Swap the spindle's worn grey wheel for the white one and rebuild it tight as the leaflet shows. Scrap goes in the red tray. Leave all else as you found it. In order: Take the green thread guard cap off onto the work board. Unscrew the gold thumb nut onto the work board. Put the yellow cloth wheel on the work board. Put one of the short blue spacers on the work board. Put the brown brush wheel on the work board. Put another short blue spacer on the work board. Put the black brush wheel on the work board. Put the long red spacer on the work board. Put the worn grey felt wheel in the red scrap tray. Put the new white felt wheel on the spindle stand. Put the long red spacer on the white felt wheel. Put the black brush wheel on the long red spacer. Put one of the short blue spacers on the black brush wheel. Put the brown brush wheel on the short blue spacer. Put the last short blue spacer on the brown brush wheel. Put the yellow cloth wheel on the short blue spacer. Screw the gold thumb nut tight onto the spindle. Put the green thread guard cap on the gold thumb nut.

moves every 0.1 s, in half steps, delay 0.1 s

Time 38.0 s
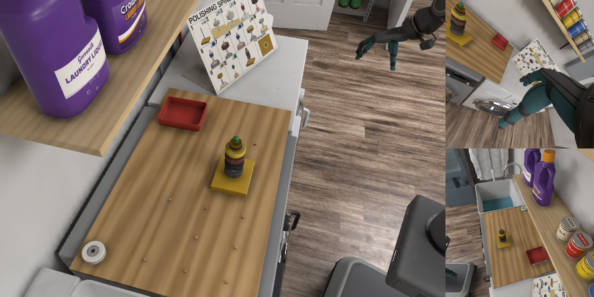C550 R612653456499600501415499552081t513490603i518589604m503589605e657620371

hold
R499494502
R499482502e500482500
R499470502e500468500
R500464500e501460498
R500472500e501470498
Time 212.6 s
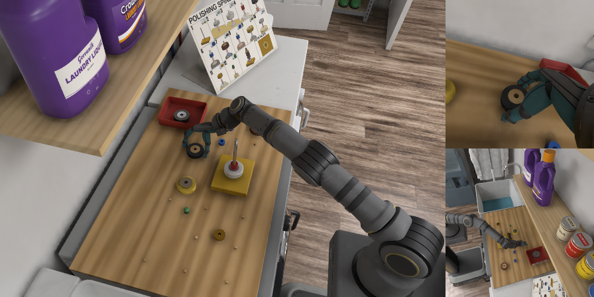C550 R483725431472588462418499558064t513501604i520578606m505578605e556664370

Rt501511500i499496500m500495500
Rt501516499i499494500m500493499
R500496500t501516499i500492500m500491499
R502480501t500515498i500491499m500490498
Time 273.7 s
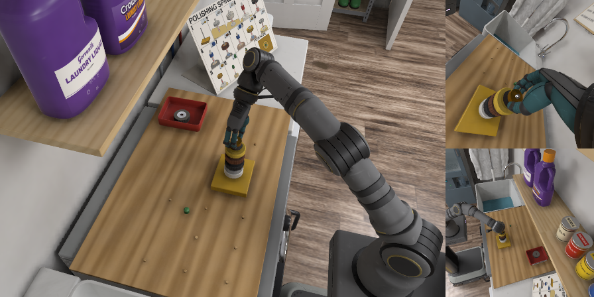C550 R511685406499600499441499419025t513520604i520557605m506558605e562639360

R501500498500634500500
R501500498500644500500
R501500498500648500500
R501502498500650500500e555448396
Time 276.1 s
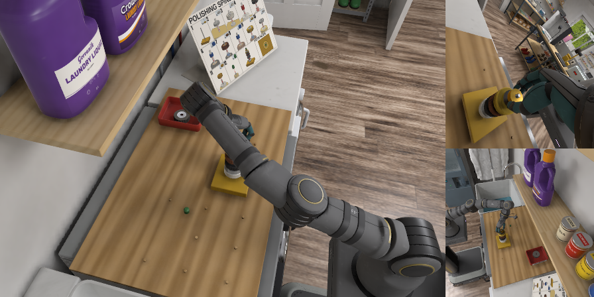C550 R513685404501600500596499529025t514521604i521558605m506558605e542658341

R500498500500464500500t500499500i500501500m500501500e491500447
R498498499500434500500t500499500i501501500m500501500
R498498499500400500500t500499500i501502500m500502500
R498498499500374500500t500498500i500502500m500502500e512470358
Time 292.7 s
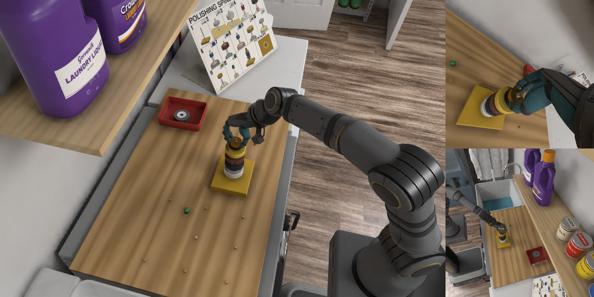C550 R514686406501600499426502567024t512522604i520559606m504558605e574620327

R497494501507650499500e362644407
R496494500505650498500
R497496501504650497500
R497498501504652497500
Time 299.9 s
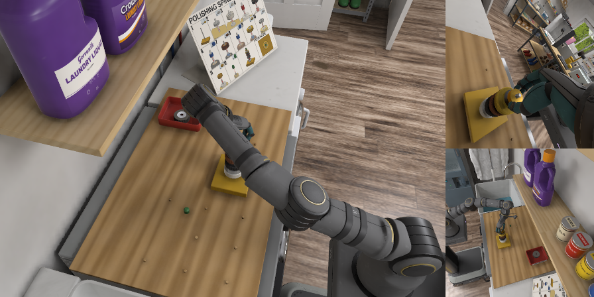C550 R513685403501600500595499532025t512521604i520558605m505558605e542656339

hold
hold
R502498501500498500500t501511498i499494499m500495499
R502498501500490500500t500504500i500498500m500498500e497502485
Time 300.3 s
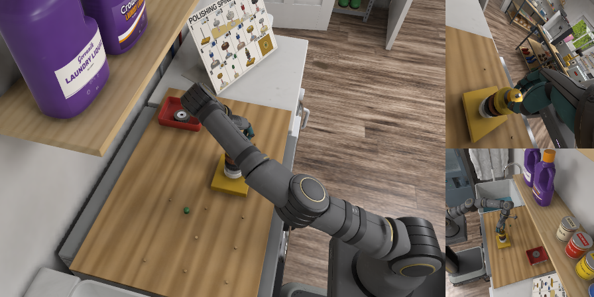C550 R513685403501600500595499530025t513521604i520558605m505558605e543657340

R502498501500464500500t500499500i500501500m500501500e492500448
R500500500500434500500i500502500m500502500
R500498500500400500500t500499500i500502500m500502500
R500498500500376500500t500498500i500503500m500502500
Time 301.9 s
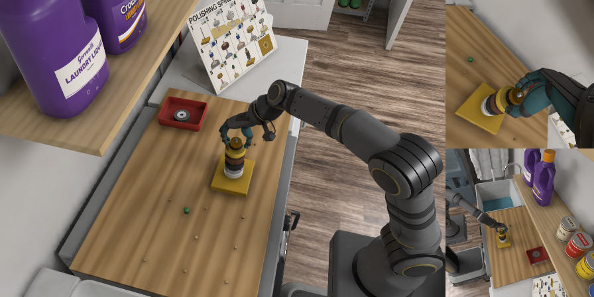C550 R513686406502600501403501525042t513512605i520567605m506567605e577619335

R497496501497348505500e437572605
R499500502495348504500
R502500501495350502500
R504502502496356500500
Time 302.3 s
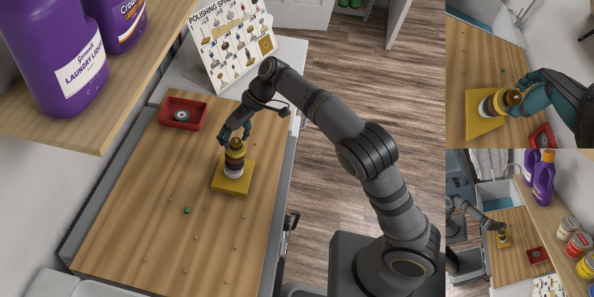C550 R511685406499600502416500446042t513512605i520567605m506567605e568628350

R506502501496396500500
R506502501496440500500
hold
R503500499
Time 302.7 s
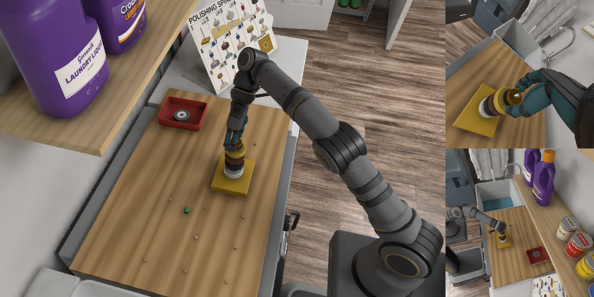C550 R511685406499600500456499410042t513512605i520567605m506567605e563642364

hold
hold
Rt500503500i500498500m500497500
R501500498500504500500t500505500i500492500m500492500
R500500500500508500500i500495500m500495500
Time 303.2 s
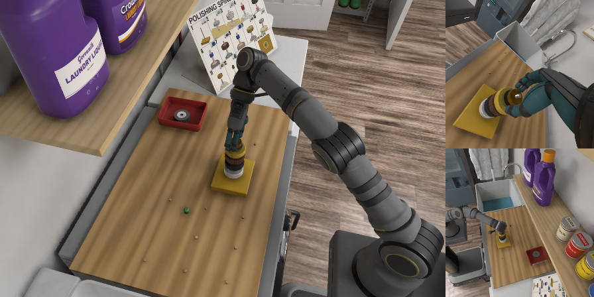C550 R511685406499600499458499409040t513513605i520566605m506566605e563644365

R500500500500514500500t499505500i500495500m500495500
R500500500500524500500t499504500i500496500m500495500
R500498500500540500500t500504500i500496500m500496500
R500498500500572500500t500502500i500499500m500499500e518438443
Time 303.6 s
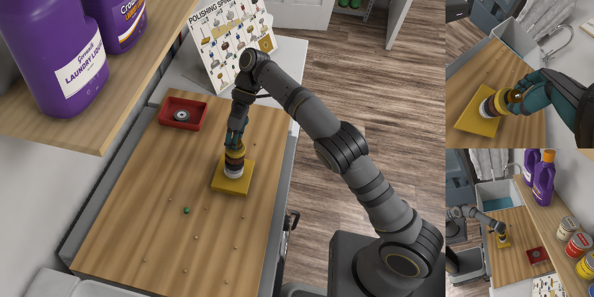C550 R511685406499600499450499414029t512518605i520559605m506559605e563642363

R500498500500602500500t501508498i500498499m499497498
R502498501500624500500t502514497i499495499m499494498
R503498499500632500500t502516496i499494499m499493498
R501498498500636500500t502516496i499492498m500492498
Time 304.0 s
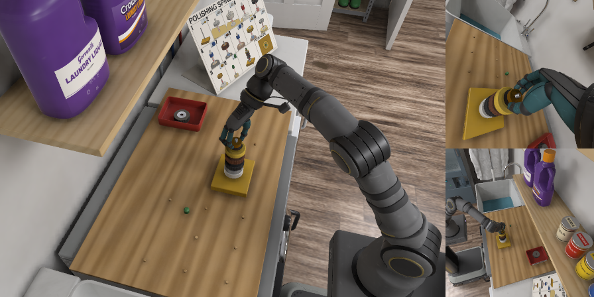C550 R512685407499600500413499451025t512520604i520558605m505558605e567631353

R501498498500638500500t502516496i499491498e558438404
R501498498500638500500
R501498498502638501500t503516496
R503500499502638501500e508486411
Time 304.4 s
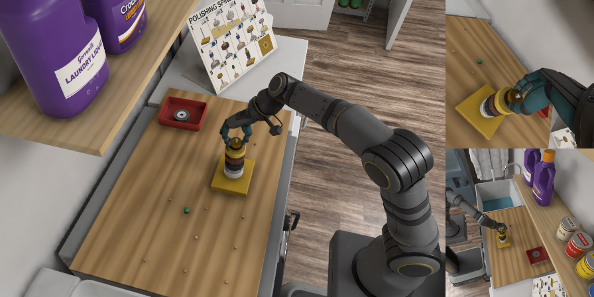C550 R513686406500600500403500524024t511521604i520558605m505558605e575620338

R500500500502638501500
R500498500504636502500
R500496500504638500500
R498496499504638500500
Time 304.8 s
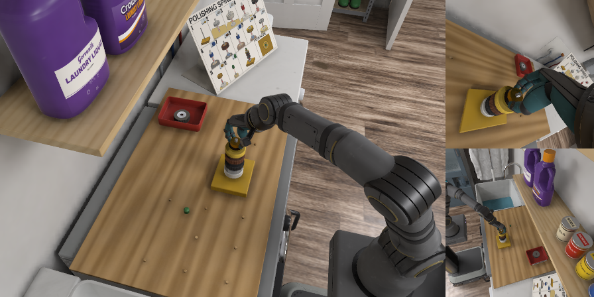C550 R514686406500600499446501584024t513522604i521559605m505558605e572620324

R498496499505638498500
R498498499504638497500e385638480
R497498501504640497500
R497498501501640498500t501514497
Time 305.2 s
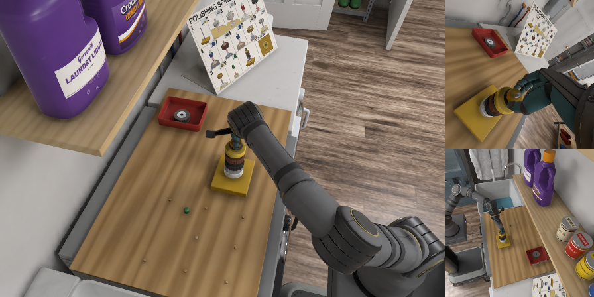C550 R514685404500600500517500598024t513521604i521558605m505558605e553639311

R497500501501640498500t502513497i498492498m500493498
R499500502501638498500t503511497i498493498m500494498
R500500500499632497500t503510498i499494499
R502500501499596497500t503508498i499495499m500495498
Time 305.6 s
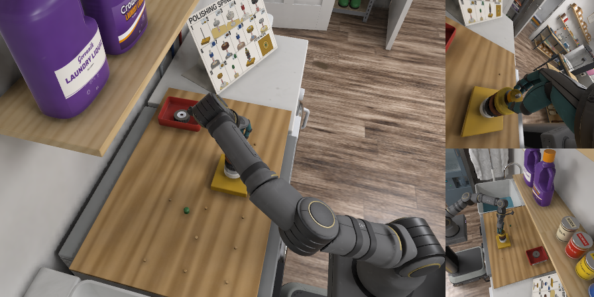C550 R513685404500600500581500559025t512521605i520558605m505558605e543653324

R502498501499556497500i499494499
Rt503509498
Rt503511497m500495498
R500498500t503515496i499492498m500493498
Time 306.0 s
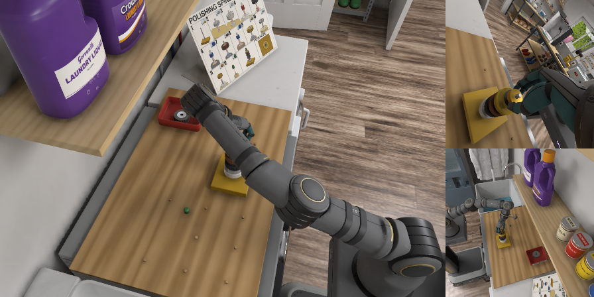C550 R513685404502600500595498530025t512520605i520558605m505558605e543657340

Rt503516496
Rt502512497i499493498m500494498
R502498501500496500500t501504499i499498499m500498499
R502500501500490500500t500499500i500501500m500501500
R500500500500464500500t500499500i500502500m500502500e492498445
R500500500500436500500t500498500i500502500m500502500
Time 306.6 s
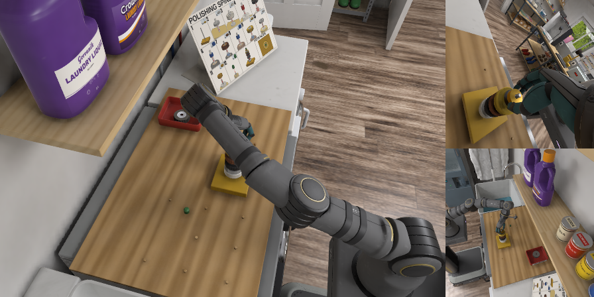C550 R513685404502600500595498531027t512519604i520558605m505558605e543657340

R500498500500402500500t500498500i500503500m500503500
R503498499500380500500t500494500i500506500m500506500
R503498499500364500500t500494500i500507500m500507500
R504500500501358498500e562418397
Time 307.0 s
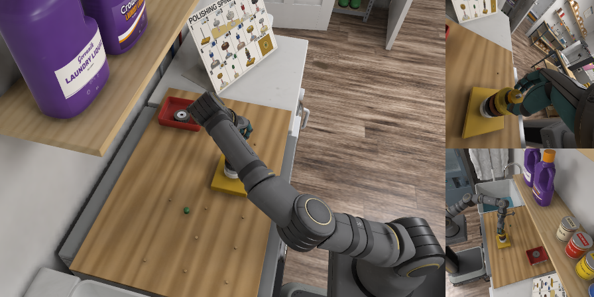C550 R513685404500600500573500569033t512516604i520562605m505562605e543653324

R503502499503356499500
R503502499503356499500
R503504499503356499500
R503506499503356499500
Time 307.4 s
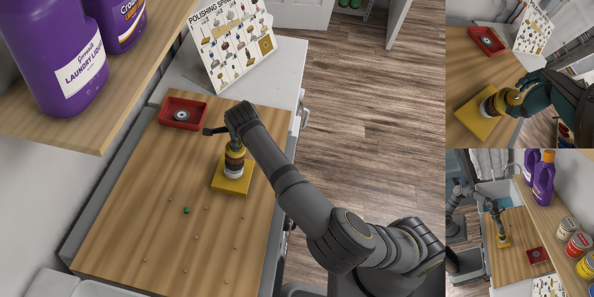C550 R514685405500600500504500600043t512512604i520567605m505567605e554638312

R500506500502356501500
R498500499501356503500e615424623
R497490501503356504500
R496484500503356506500
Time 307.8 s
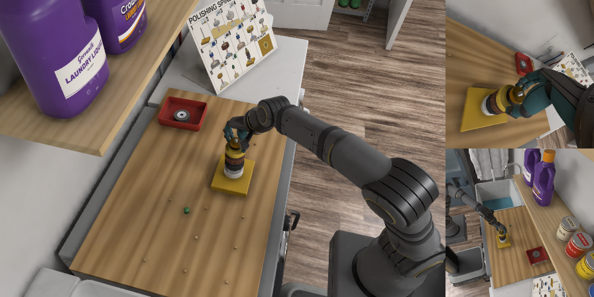C550 R514687406502600499432502574043t512512604i520567605m505567605e574620326

R495486502501354507500
R496490503499354506500
R498494504497354505500
R501496503497354505500e438576603
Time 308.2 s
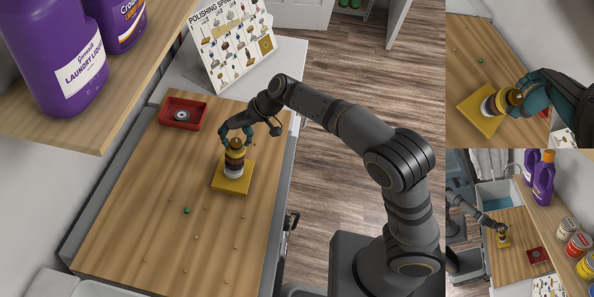C550 R513686406501600502400501504043t512512604i520567605m505567605e575621340

R502498501496354503500
R503502499496362500500
R503504499496398500500
R504504500
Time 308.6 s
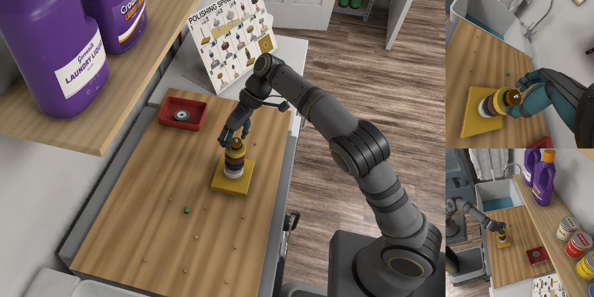C550 R511685406499600502426500432043t512512604i520567605m505567605e566633356

hold
hold
hold
hold
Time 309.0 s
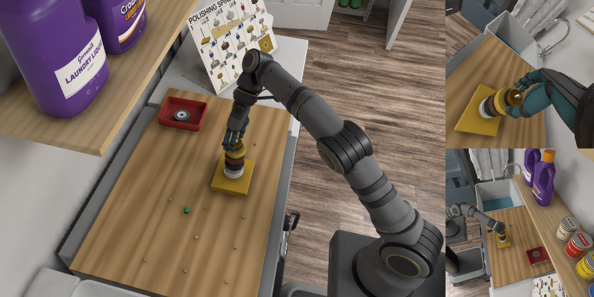C550 R511685406499600500445499416043t512512604i520567605m505567605e564639361

Rt500503500i500497500m500497500
R500500500500504500500t500506500i500492500m500491500
R500500500500508500500i500490500m500492500
R500500500500514500500t500505500i500495500
R502500501500524500500t500504500i500496500m500496500
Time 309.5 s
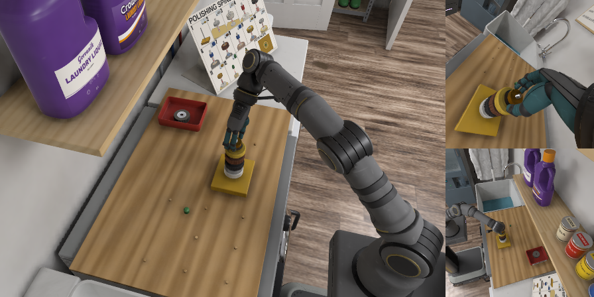C550 R511686406499600500444499417032t512516604i520561605m505561605e564639361

R502500501500540500500t500504500
R500498500500572500500t501500500i500499500m500499500
R500498500500600500500t501505499i499497499m500496498
R500498500500622500500t502512497i499494498m500494497e543424410
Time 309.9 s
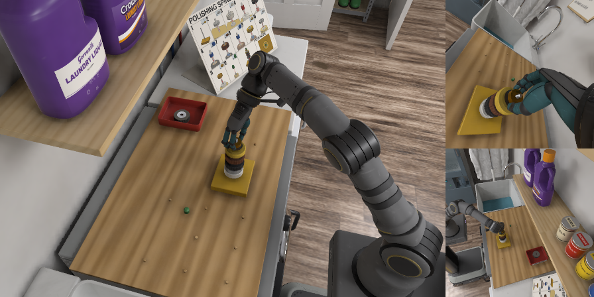C550 R511686406499600500429499430027t512519605i521558605m505559606e566634357

R502498501500632500500t502511498m500495498
R502496501500636500500t502512498m500495499
R503498499500636500500t502513497i499493499m500494499
R503498499502636501500t502515496i498492498m500493498
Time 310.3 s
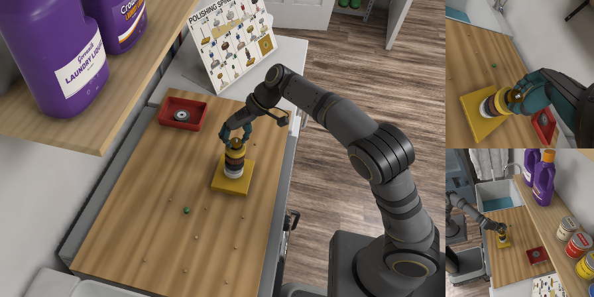C550 R512686407500600501400500490026t512520604i521558605m505558605e573622343

R503500499502636501500t503514496e523480417
R502502501502636501500
R500500500502636501500t503512497i499490498
R500496500504636502500e391574378
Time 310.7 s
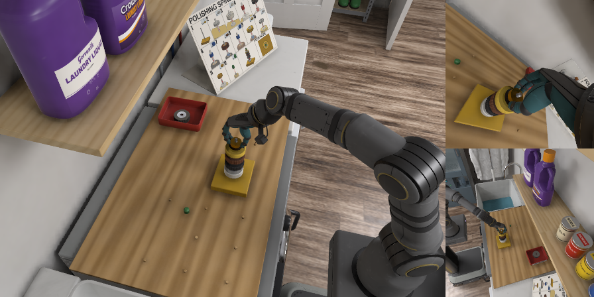C550 R514686406501600500421501561025t513522604i520559605m506559605e577618330

R498494499504636500500
R498494499505636498500
R498496499504638497500
R498496499504638497500
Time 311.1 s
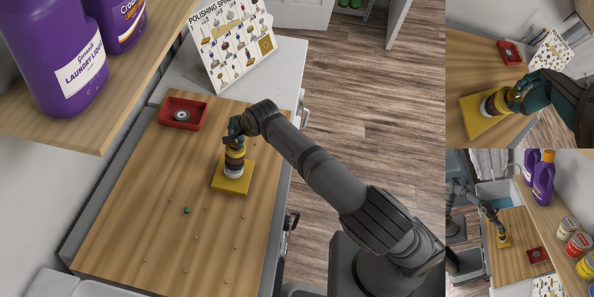C550 R514686405500600499482501598025t514521604i521558605m506558605e560631313

R500498500504632497500
R500498500504596497500
R500500500501556498500
hold
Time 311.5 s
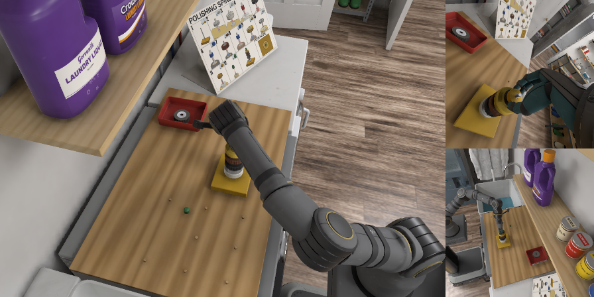C550 R514686404501600501550499587025t512520604i521558605m506557605e546648316

R502498501
hold
hold
hold
